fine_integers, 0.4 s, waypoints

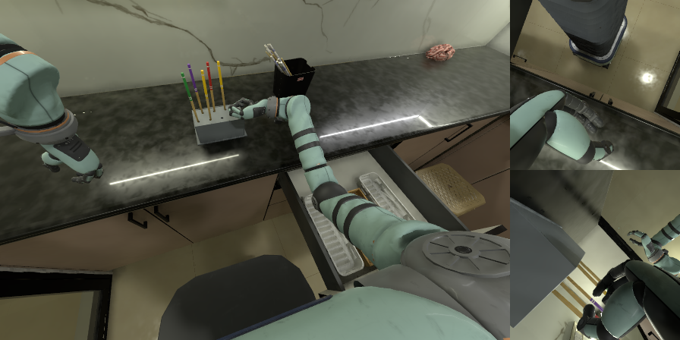R 645 -108 325, 84 54 -4, -54 84 0, 7, tips 15 26 90, 15 53 91, 5 36 62. L 430 269 377, 22 74 -63, 24 59 77, 21, tips 13 -23 104, 17 -56 106, 3 -56 105. Base. Camera 164 -22 682, 50 -19 -84, -28 -96 5
64527,-10754,32489,-4591,15592,4380,662,1506,2558,9041,1512,5336,9112,528,3625,6225,43005,26881,37740,4885,27113,12984,2097,1262,-2260,10425,1748,-5613,10557,307,-5621,10543,0,0,0

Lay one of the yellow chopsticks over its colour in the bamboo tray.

68719,-7453,32654,-4736,15321,4267,657,1484,2505,8967,1412,5436,9112,527,3633,6192,42991,26887,37750,4884,27113,12989,2095,1265,-2269,10426,1747,-5620,10556,306,-5613,10543,-6,-7,-4
